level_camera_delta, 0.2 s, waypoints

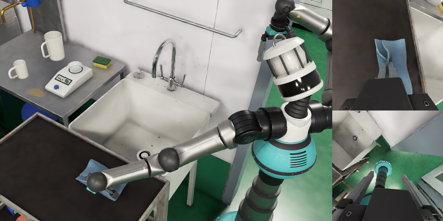R 464 785 1190, 0 100 0, 97 0 24, 80. L -232 1165 817, -18 80 57, 47 -44 77, 5. Camera 2072, 3 68 73, 100 -4 0

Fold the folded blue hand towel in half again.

R500500500 L502502501500500500495
